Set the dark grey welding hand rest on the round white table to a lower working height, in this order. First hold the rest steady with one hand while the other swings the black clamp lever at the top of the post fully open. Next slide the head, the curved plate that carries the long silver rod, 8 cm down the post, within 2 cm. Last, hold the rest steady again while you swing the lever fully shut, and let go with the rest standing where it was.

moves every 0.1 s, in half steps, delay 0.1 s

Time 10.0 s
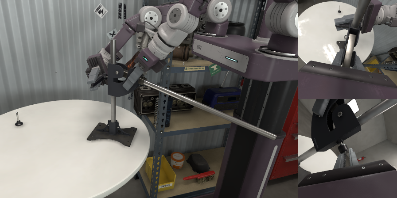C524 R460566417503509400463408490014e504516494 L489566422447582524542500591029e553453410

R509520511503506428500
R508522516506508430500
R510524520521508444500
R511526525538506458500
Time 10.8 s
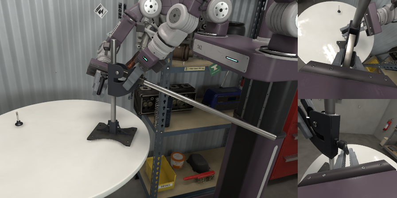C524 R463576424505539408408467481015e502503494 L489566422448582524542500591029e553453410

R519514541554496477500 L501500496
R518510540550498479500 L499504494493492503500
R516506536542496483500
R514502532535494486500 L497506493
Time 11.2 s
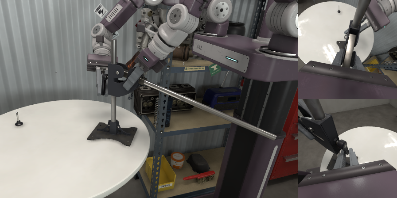C524 R466579430515568428404492473015e504492490 L489566422447582524542500591029e553453411

R510502527521496491500
L496506492492492501500
hold
hold
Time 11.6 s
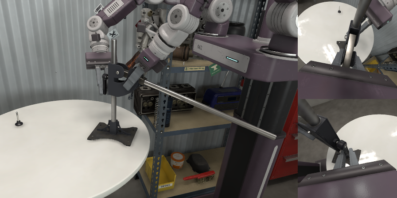C524 R467579432520577439404502471015e505492488 L489566422447581524541500591030e553453411

R505500514502498497514 L496502492
R503500510502498497507 L496498492
R500498507498498499500 L497496490
R499492502494498501500 L497494493493494500524
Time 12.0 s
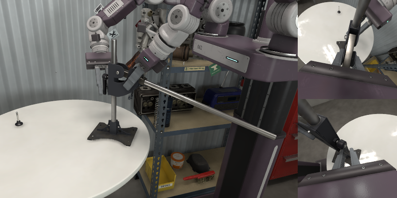C524 R467579432520577439404502471020e505492488 L489566423447581524542500591029e553453411

R495482506494500501500 L496494495494498501500
R494470515494502501500 L498494496496500499500
R488454533 L500494497498502499500
R486444547497500500500
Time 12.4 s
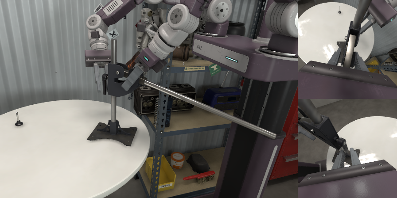C524 R466576435519575436404501472022e505490490 L488566422447581523541501591053e553453411

R487442552 L504496501500502500500
R489446546 L507492500
R493456534 L518476496
R495468524 L530458490
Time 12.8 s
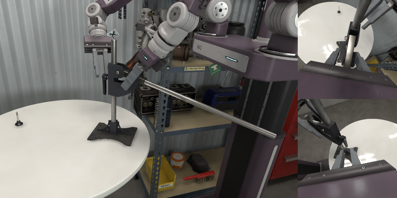C524 R463566443519574435404500472022e505484496 L489565422448582524542500591053e554453410

R499482512 L541440481
L549430476
L551426478
L550430479
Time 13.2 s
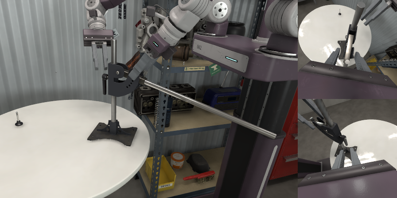C524 R461561448519574436404500472022e505482498 L495555419447581524542501591053e565444409

L540444482
L528462488
L516480495
hold
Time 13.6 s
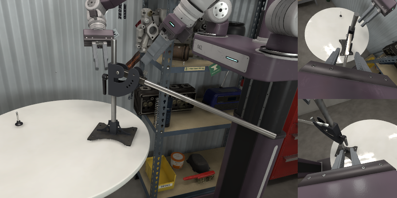C524 R462561448519574436404500471022e505483498 L504541415447581524542501591053e579437410

hold
hold
hold
hold
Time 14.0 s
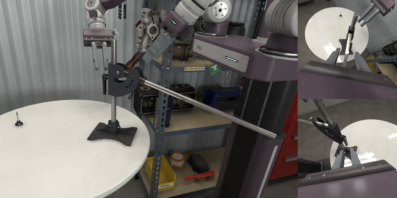C524 R461561448519574436404500471022e505483498 L504541415448582524542500591053e580436410

L504498501
R506496499
hold
hold
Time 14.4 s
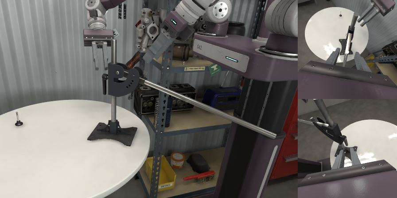C524 R462561448519574436404500472022e505482498 L505540415448582524542500591053e580436410

L503498500
hold
hold
hold
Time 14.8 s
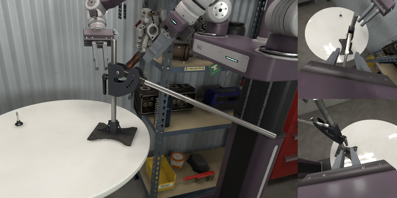C524 R462561448519574436404500472022e505482498 L505540415448582524542500591053e580436410

hold
hold
hold
hold
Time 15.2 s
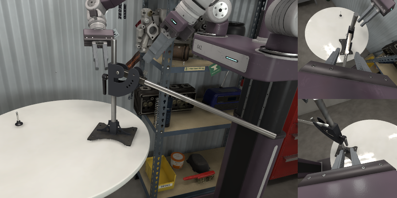C524 R462561448519574436404500472022e505482498 L505540415448582524542500591053e580436410

done
